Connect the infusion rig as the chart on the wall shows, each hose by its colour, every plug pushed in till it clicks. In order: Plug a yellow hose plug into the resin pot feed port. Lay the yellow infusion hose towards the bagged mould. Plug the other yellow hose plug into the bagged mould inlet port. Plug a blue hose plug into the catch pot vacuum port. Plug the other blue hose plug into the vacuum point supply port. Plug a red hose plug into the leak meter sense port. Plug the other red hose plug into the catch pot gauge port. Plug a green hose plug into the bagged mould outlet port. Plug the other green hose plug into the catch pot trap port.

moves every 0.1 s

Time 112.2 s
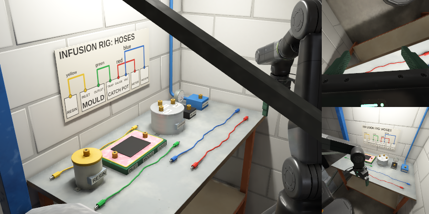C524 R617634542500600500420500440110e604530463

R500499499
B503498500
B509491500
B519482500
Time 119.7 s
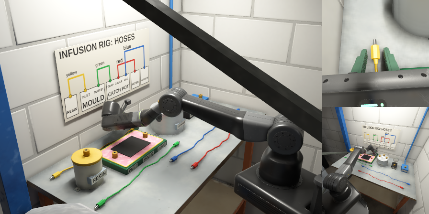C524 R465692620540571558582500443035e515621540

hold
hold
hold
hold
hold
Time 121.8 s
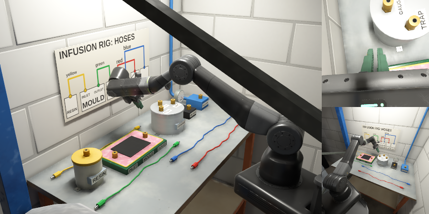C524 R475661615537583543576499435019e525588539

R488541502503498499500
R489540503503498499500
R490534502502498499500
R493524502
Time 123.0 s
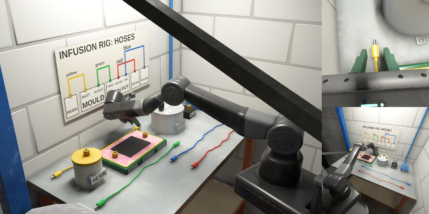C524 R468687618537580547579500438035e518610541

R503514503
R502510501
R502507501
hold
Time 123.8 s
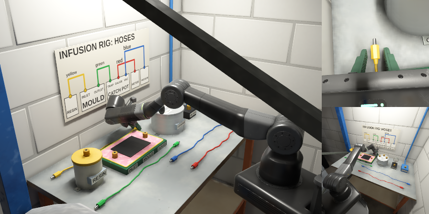C524 R469692619537580548579500439035e517613542

hold
hold
hold
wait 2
R502485498
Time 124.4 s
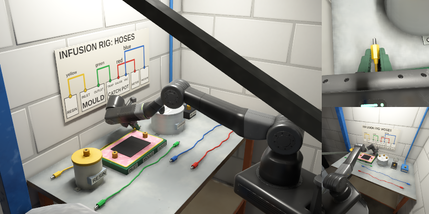C524 R469692619537580548579500439017e517613542

R505471494499500501500
R512462485498501502500
R520461475496502503500
R525465467494503504500
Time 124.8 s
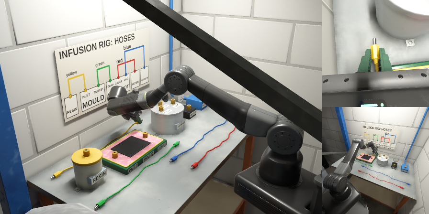C524 R473678613535582545578500438017e522594538

R527471462492504506500
R528478459490505508500
R529480457488505509500
R529483456488506510500
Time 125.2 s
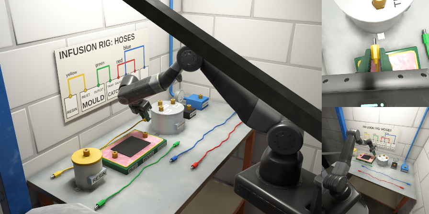C524 R485668596528591531574500433017e534569531

R528484455488506511500
R527486455487506511500
R527486454487506512500
R526488454488506512500
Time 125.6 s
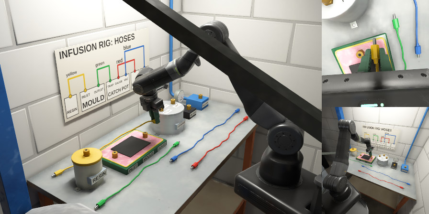C524 R497662576514598513568500427017e549551524

R525488453489506512500
R523488452489506512500
R522488451489505513500
R520489450489505513500
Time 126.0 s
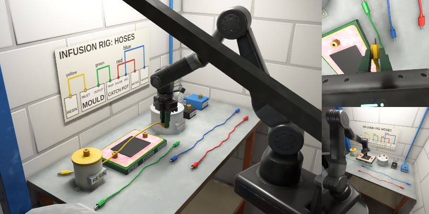C524 R507657556496600497562500421017e565538515

R517489450489506513500
R514489449489506513500
R510488448490505513500
R504487448491505514500
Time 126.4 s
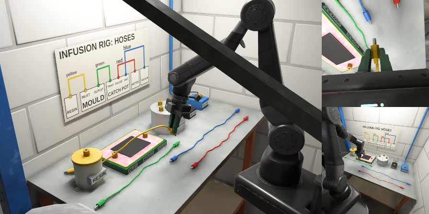C524 R513653534476596484555500416017e581531507

R497486449491505514500
R486484452490505514500
R475483456491505515500
R464483465492505515500
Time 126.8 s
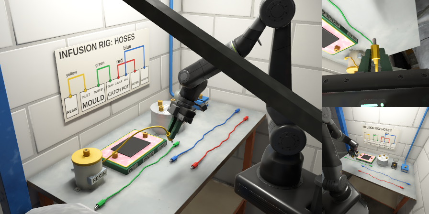C524 R508647513455586476548500412017e591527500

R457483474492505515500
R451484483492505515500
R448485489493505514500
R446486493494505513500
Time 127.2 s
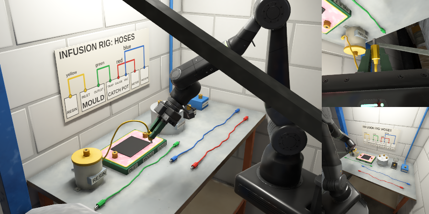C524 R488640505437572471541499409017e585529500

R445488496495504511500
R443489499497502508500
R443491501498501506500
R443493503
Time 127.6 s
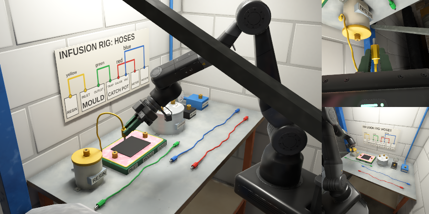C524 R464636504428563471537499407017e571534502

R443495505499501502500
R444499506
R446504507
R454511507
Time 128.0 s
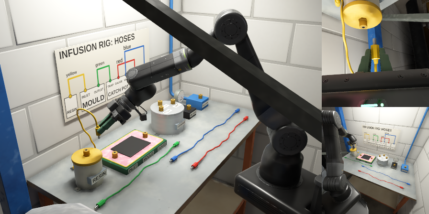C524 R440636506427562471537499407017e555542503

R464516506
R477518504
R488516502
R496509501
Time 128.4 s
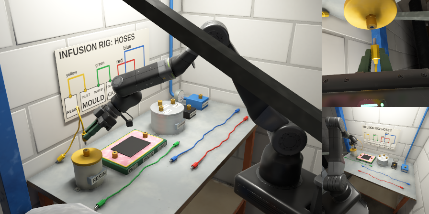C524 R429644508427561471536499407017e544550505

hold
hold
hold
hold
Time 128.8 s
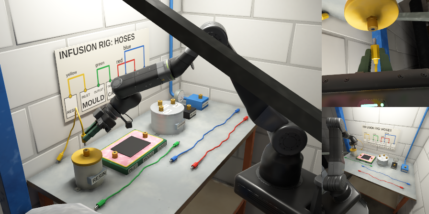C524 R428644508427561471536499407017e543551505

hold
hold
hold
R502506501
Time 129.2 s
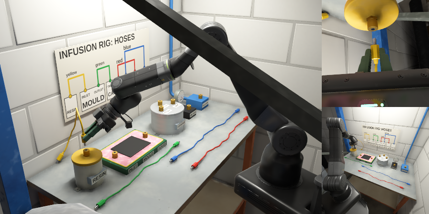C524 R428644508427561471536499407017e543551505

R503512501501500501500
R503511501
R502507500
R501505500
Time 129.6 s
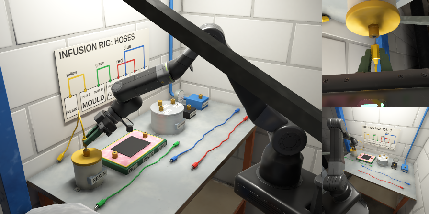C524 R429649509426561471536500407017e542552506

R501506500
R502506500
R501509500
R501511500
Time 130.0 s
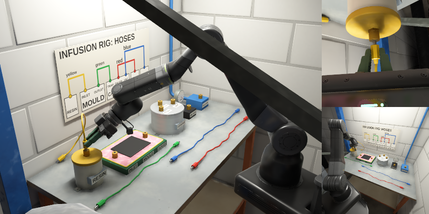C524 R429652509426561471536500407017e540554506

R501512500
R501512500
R501514500
R501513500
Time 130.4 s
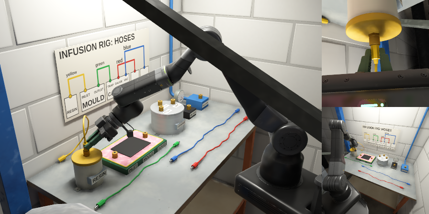C524 R429654509425559471536500407017e539555507

R501509500
R501503500
R501498500
R501496500
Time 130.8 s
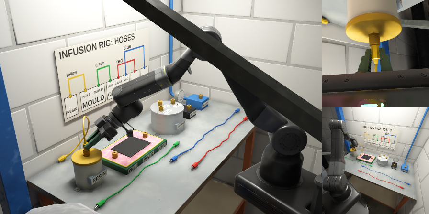C524 R429654509426561471537500407017e540554507

hold
hold
R502498500
hold
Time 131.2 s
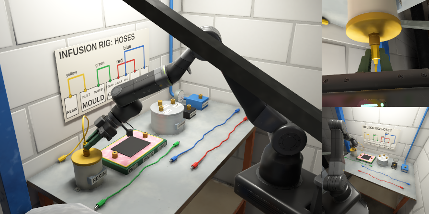C524 R429654509427561471537500407017e540554506

R502498500500500500500
hold
R502498500500500500518
hold
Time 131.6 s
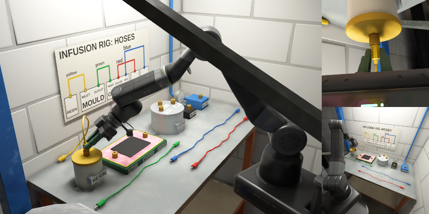C524 R429654509427561471537500407017e540554506

hold
R502499500
R502500500500500500510
R512496504
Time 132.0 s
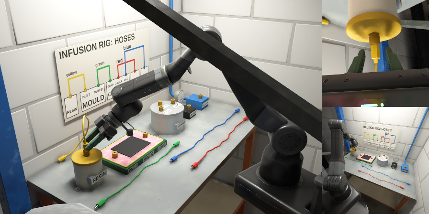C524 R429653509427561471537500407045e540554506

R525491510501500500500
R525489520505499501500
R515491530509498503500
R500496538511497504500
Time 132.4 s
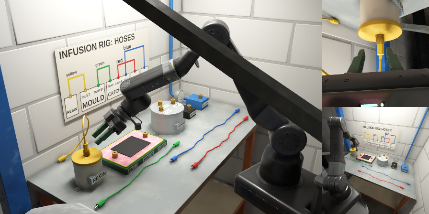C524 R437650517426562474538507408045e546549509

R490500544512496505500
R485503547511497506500
R484502549510497507500
R486502548510497508500
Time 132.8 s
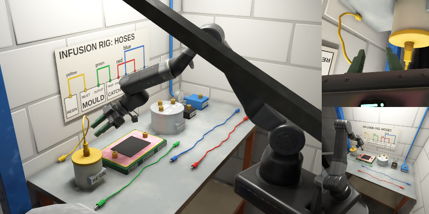C524 R431651537422559480541525412045e542555518

R488502546510497508500
R491503539509498508500
R494505531507498508500
R497510520505498506500
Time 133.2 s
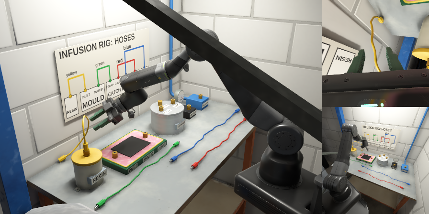C524 R426653554416552484541541419045e539561528

R498513511
R500510504
hold
R502499500
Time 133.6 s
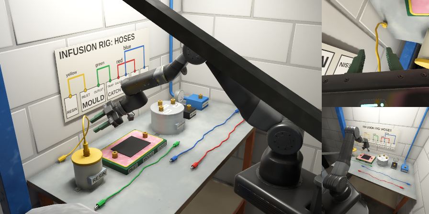C524 R426657557415550484541544420045e537565531

hold
hold
R495503498
R487508496
R483511495
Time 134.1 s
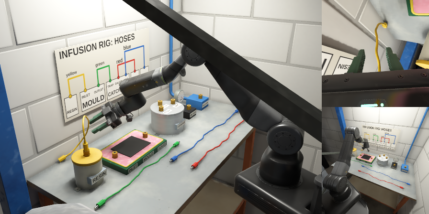C524 R423659557415550485541544420045e535567531

R484510495
R489506497
R493504498
R497501499
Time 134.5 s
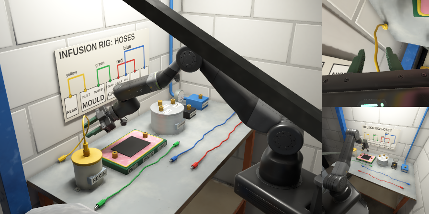C524 R417663555415550484541544420045e531572530

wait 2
R502499500500500500460
R501499500500500500460
R501499499500500501460
hold
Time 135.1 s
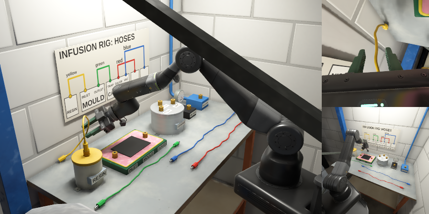C524 R416663555415550485540544420032e531572530

R502499500500500500468
hold
hold
hold
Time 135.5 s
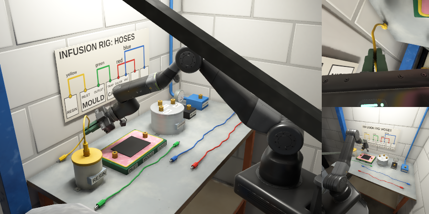C524 R416663555415550485540544420005e531572530

hold
hold
R503491499501501500500
R505482498501502499500
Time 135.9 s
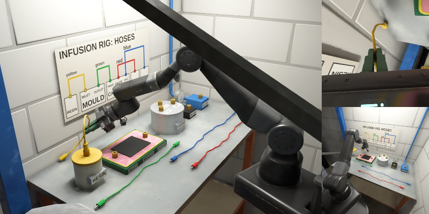C524 R417661555415551486540544420005e531571530

R510472495501502499500
R515466494502503499500
R520465493502503498500
R522466491502503498500
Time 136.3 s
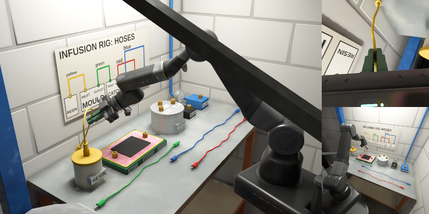C524 R423647552416553490538545419005e538560524

R525469490502503498500
R528471489502504498500
R531473489502504498500
R534475487502504498500
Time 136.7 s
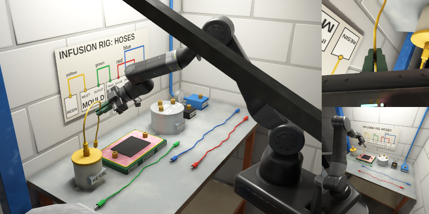C524 R436636547417555497534547418005e550548517

R536479486502504498500
R537484487502504497500
R538491487502504497500
R538497486503504497500
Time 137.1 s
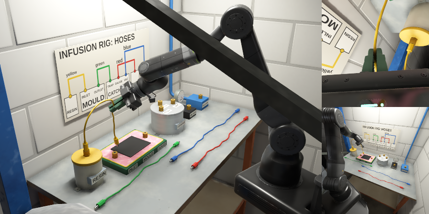C524 R451630542419559504531548418005e564538509

R535507488503505497500
R529517490503505497500
R520523494502504498500
R511522497502503499500
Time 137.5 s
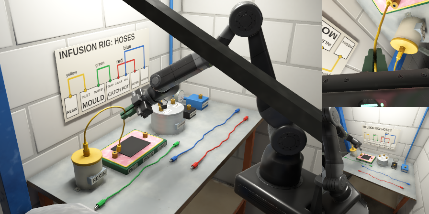C524 R462637538422561511527550418005e569535504

R506519499501502499500
R503514500
R502507501
R501501500500500500500
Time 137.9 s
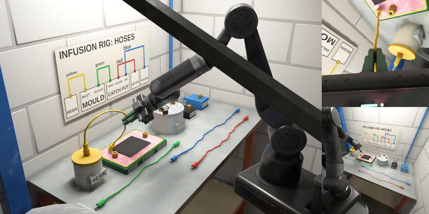C524 R463643538422562513527550418005e566536505

hold
hold
hold
R502499500500501500500
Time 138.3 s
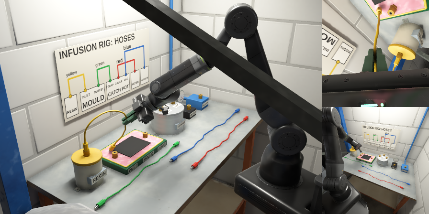C524 R463643538422562513527550418005e565537505

hold
hold
hold
R508494502502498498500
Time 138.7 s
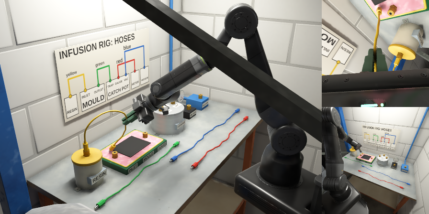C524 R463643538423562513527550418005e565537504

R514489503503496496500
R519490504503494495500
R520498504503493493500
R520506504502493491500
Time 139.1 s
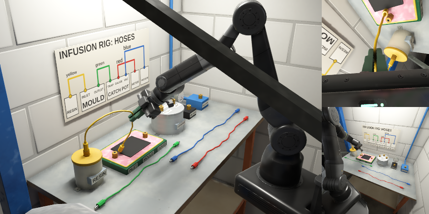C524 R471640539428569509539551423005e572534505

R521514504502493490500
R520520504501494490500
R518523503500494490500
R514522503500495491500
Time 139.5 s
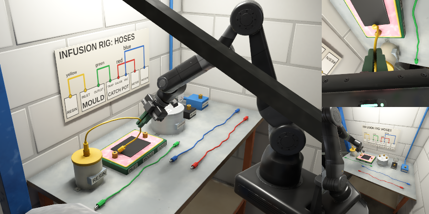C524 R478649541438579504553545428005e571534507

R510517502500497493540
R506509501
R503503500
R502500500500500500500
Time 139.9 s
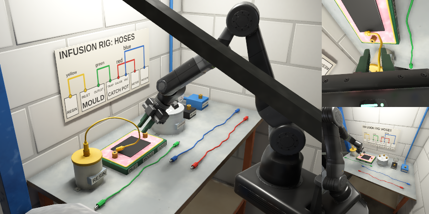C524 R480653541442581503556543429033e568536508

R501499500
hold
R502497500
R507490499
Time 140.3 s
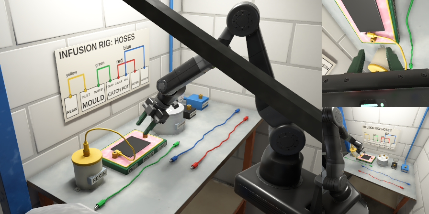C524 R481652541442581503556542429045e568536508

R513482499
R518477499
R519476500
R512484500
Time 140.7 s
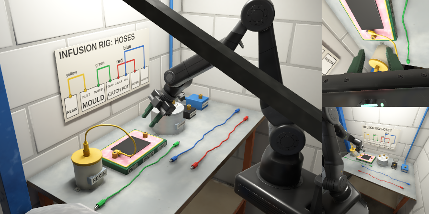C524 R487643541442581503556543429045e579531506

hold
hold
hold
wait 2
R500499500
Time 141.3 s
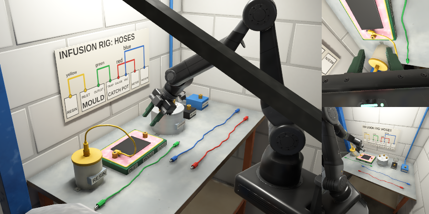C524 R487643541442581503556543429045e580531505

hold
hold
hold
R497503499499494498490
R493506499499486496500
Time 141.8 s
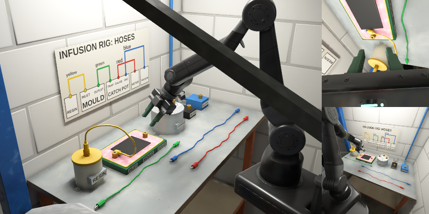C524 R487643541443582500559542431045e579531506

R489509499500477493500
R488510498500471491500
R485514497501468490500
R482518498502466489500
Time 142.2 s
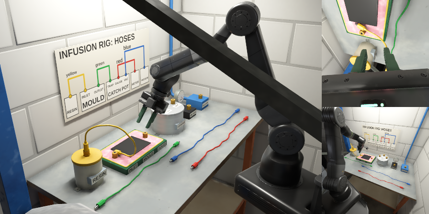C524 R481648540458588481586533461035e567537513

R480522497504465489500
R478523497505466490500
R478524497506466491500
R478524497507466492500
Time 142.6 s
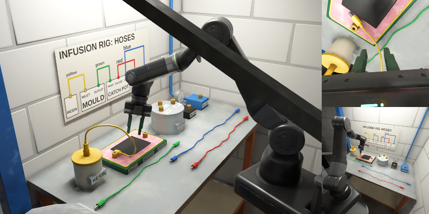C524 R471658539486595472598518512035e547550517

R480523497508467493500
R482521497509467494500
R485519498509470495500
R488517498508476496500
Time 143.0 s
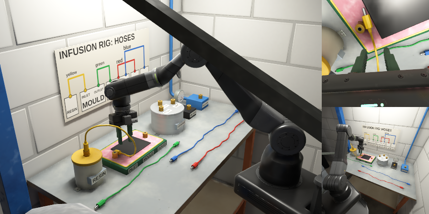C524 R463668538507598483581504558035e532564514

R493518499505485498500
R496518500502493500500
R499511500501497501500
hold
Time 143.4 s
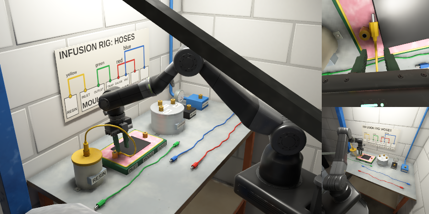C524 R460675538511599489571500570035e527570513

hold
hold
R502507500500501500500
R503515499
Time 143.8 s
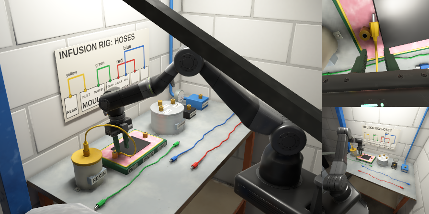C524 R460676538511599489571500570035e527570513

R503517499500501500500
R503513499
R503509499
R502505499
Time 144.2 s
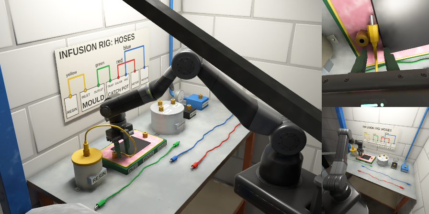C524 R461683537511599489572500570035e525572513

hold
hold
R501499500500500501465
hold
